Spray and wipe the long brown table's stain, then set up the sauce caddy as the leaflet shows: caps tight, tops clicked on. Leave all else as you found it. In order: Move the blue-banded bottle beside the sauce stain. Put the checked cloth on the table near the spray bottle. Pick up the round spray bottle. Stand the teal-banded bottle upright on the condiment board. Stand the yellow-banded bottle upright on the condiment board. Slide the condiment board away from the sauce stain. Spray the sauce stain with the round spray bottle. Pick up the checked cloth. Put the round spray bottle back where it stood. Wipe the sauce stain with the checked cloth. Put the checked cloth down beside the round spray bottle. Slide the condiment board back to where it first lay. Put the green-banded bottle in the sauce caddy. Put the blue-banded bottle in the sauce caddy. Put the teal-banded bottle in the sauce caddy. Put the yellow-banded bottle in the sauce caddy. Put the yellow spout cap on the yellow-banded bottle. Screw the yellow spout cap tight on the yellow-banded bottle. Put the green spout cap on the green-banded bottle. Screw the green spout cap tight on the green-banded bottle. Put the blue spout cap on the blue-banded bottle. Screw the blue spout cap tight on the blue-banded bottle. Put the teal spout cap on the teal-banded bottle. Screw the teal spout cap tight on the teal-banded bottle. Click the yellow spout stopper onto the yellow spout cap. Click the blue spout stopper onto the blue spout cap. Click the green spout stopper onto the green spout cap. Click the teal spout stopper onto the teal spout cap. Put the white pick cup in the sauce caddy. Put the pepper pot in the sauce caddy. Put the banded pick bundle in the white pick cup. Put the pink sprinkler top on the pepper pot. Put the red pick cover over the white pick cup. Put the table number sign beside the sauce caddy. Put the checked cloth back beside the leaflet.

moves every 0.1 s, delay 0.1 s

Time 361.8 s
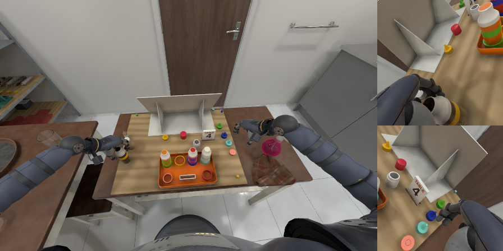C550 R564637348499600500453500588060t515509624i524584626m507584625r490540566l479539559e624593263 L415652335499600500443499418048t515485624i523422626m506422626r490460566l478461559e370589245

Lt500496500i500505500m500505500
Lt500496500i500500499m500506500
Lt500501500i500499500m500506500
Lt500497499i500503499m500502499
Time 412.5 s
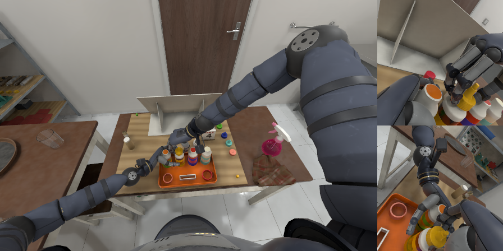C550 R488640332500600500400500505028t515524624i524567625m507567625r490540564l479539557e561530324 L485653332593536510510500401066t515497624i521416625m504415625r488415622l473414609e388610253

Rm500489496r500500497l501500498 Li500505500m500505500r500505500l500505500
Rt502521494m500489496r500500497l500500498 Li500505500m500505500r500505500l500505500
Rt502522494i498487497r500500497l500500498 Li500505500m500505500r500505500l500505500
Rl500500498 Li500504500m500505500r500505500l500505500
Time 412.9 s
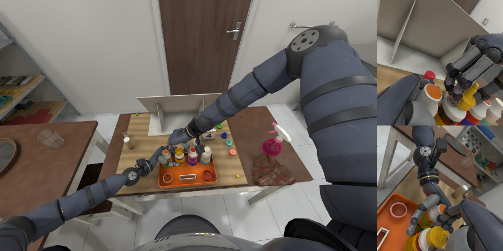C550 R488640332500600500400500505028t515524624i524567625m506566625r491540560l479540555e561530324 L485653332593536510510500401058t515497624i521424625m504422625r488422622l473421609e388610253

Rt502523493i498487496r500501498l500501498 Li500504500m500505500r500505500l500505500
Rt502524493m500489496l500501498 Li500504500m500505500r500505500l500505500
Rr499501498 Li500504500m500505500r500505500l500505500
Rt503525492i498486496m500488495r499501499l500501499 Li500504500m500505500r500505500l500505500
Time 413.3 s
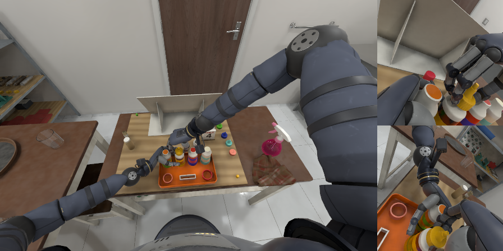C550 R488640332500600500400500505028t515524624i524567625m506566625r491541558l479541552e561530324 L485653332593536510510500401052t516497624i521429625m504429625r488428622l473427609e388610253

Rt503526492l500501499 Li500499500m500505500r500505500l500505500
Lm500505500r500505500l499505500
Rr500502499 Lt500494500i500502500m501500500r500504500l499503500
Rt503527491i498485495m499487495 Lt500489500i500505499m500501499l500501500
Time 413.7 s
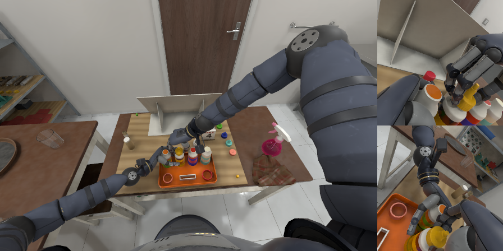C550 R488640332500600500400500505027t515524624i524567626m506566625r490541557l478542551e561530324 L485653333593536510510500401050t516497624i521430625m504433626r488434622l473434609e388610253

Rt503528491 Lm500501499
Lt500492500i500508499m500506499r500504500l500503500
Lt500493500i500509499m500508499r500505500l500505500
Lt500492499i500510498m500508498l500505500
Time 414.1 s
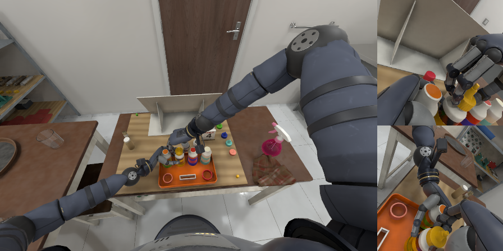C550 R488640332500600500400500505027t515524624i524567625m506566625r490543556l478542551e561530324 L485653333593536510510500401039t516487624i521432625m504434625r488438622l473435609e388610253

Lt500491499i499510498m500508498r500503500
Lt500489499i499511498l500501500
Lt500487498i499511497m501508497r500502499
Lt500486498i500511497r500503499l500501500
Lt501485498i500512497m501508497
Lt501483498r500502499
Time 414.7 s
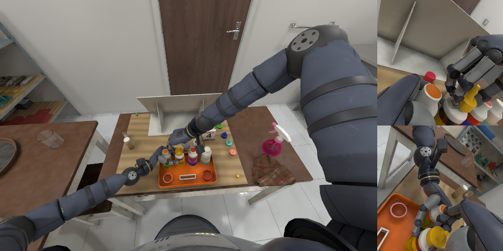C550 R488640331500600500400500505027t515524624i524566625m505566625r490543556l478542551e561530324 L485653333593536510511501401036t515487624i521435626m504437626r488442622l472439609e388610253

Lt501482498i499513496m500509497
hold
R500500500500503500500 Lt501480497i499514495m500509496l500502500
R501500500500516500500 L501500499
R501500500500529500500e510507501 L500500501t501478496i500515495m501510495
R501500500500536500500 Lt501476496m501510496l501501500e500500501
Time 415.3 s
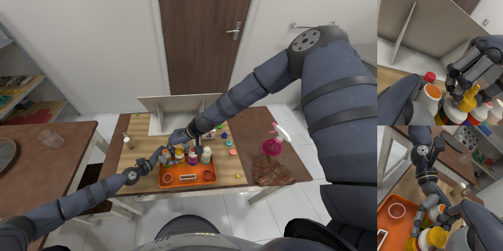C550 R488640332500600500401500514027t515524624i524566625m505565625r490543556l478542551e562530324 L485653333593536510510501401036t515487624i520435625m504437626r487442621l472440610e388610253

R500500500500538500500e514522503
R500501501500538500500e519536504 Lt501474495i499516495
R501500501501538499500e516543504 Lt502472495m500511496
R502500500501538499500 L501500500t502471494i500517494m500511495l500501499
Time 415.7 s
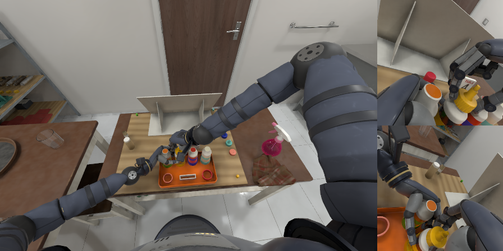C550 R488640332500600499423500564027t514524624i524566625m505566625r490543556l478542551e568539325 L485653333593536510510500401036t515487624i521435625m504437626r488443621l473440610e388610254

R501501500500537499500
R500501500500537500500e478520503
R500500500501535500500
R501500500501522499500
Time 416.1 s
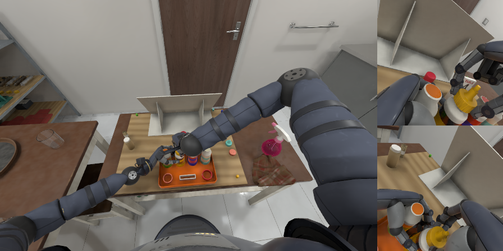C550 R489640332500600499469501595027t514524624i524566625m505566625r490543556l478542551e565552327 L485653333593536510510500401035t515487624i522436626m503437625r488443621l473441609e388610253

hold
hold
R500500500500500500500 Li498517494r500502500
hold
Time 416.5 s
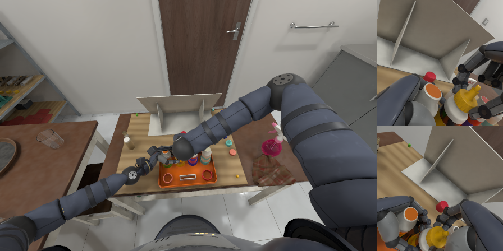C550 R489640332500600500488500599027t514524624i524566625m505566625r490543556l478542551e561555327 L484653334593536510510500401035t516487624i522436625m503438625r488443621l473441609e388610253

R500500501500503500500
R500500500500515500500e494518499
R501500500500529500500
R501501500500536499500
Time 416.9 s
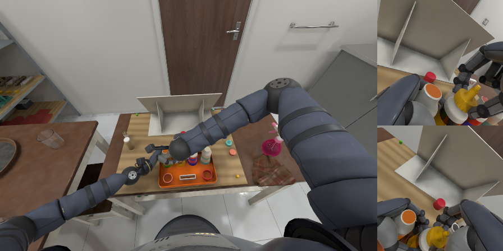C550 R489640332500600499503501600027t514524624i524566625m505566625r490543556l478542551e560558327 L484653334593536510510500401034t515487624i520436625m503438625r487444621l473441609e388610253

R500501500500537499500e475518498
R500501499500537499500e473514497
R501500499501537500500
R501500500501537500500e480516495
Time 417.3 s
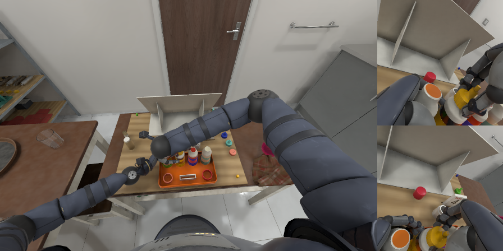C550 R489640332500600499549501587027t514524624i524566625m505566625r490543556l478542551e551566326 L484653334593536510510500401034t516486624i520436625m503438625r487444621l473441609e388610254

R501500500500534499500
R500500500500521499500
R500500500500508500500
R501500500
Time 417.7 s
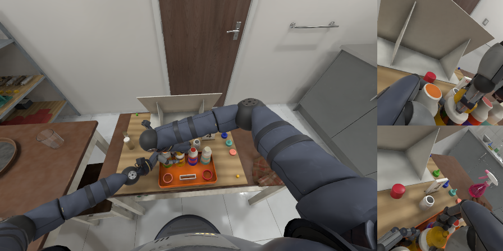C550 R489640332500600500583500556027t514524624i524566625m505566625r490543556l478542551e544572324 L485653333593536510510500401034t516486624i520436625m503438625r487444621l473441609e388610254

hold
Rt503522494i498489497m500491497
Rt501508498i499496499m500497499
R501500500500496500500t500499500i500501500m500501500
R501500501500478500500t500498500i500502500m500502500 Lt501472494l499500500
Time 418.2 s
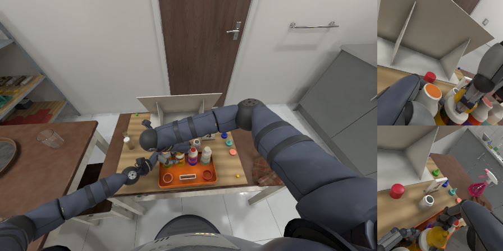C550 R489640332500600500583500556028t514524624i524567625m505566625r490543556l478542551e544572324 L484653333593536510510500401034t515486624i520436625m503438625r487444621l473441609e388610254

R500500501500458500500t500497500i500503500m500503500e518478507
R500500501500448500500t500497500i500504500m500504500 Lt501475496i500514495m501510496
R500500501500446500500t500492500i500509500m500510500r500498504l500498504e532471506 Lt501473495i500515495
R500500500500446501500t500494500m501509500r500499504l500499503e539480502 Lt501472494i500516494
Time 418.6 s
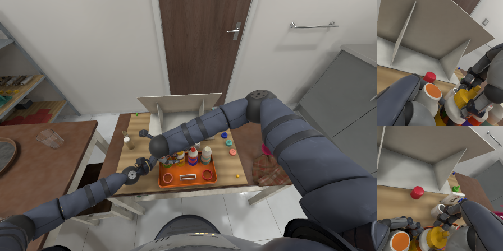C550 R489640332500600500545500589035t514520624i524570625m505569625r490543556l478542551e551565326 L484653333593536510510500401034t515486624i521436625m503438625r487444621l472440609e388609254

R499500499500446501500t501497500r500498507l501498505e544488498
R499500500500446500500l500500503 Lm501510495
R499499500500446500500r500499505l500500503e538476496
R499499500499446501500r500500502l500500502
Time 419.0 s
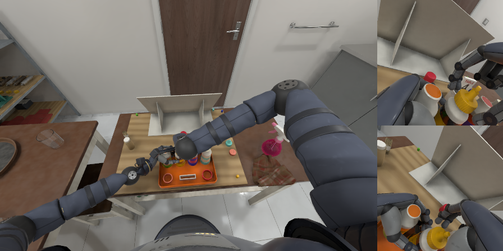C550 R489641332501600500467500594048t515515624i524578625m506578625r490540563l479540556e568558326 L484653333593536510510500401034t515487624i521437625m504438625r487444621l472440609e388610253

R499499500499449501500r500500502e516467496
R500499501500468502500l500500501
Rl500500501
hold
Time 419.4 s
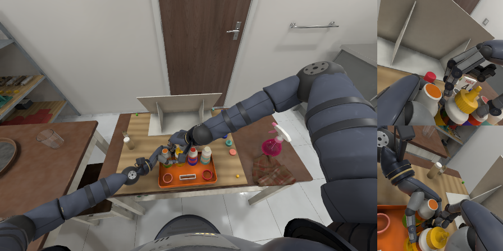C550 R488640332500600501415500553048t515515624i524578625m506578625r490540566l478540558e575546324 L484653333593536510510500401034t515487624i522437625m504438625r487444621l472440609e388610254

R500499501499500500500t500504500i499495500m500496500l501499501
Rt500505500m500495500
Rt500505500i500495500m500495500
Rt500504500i500495500m500495500 Lr501502499l501501500
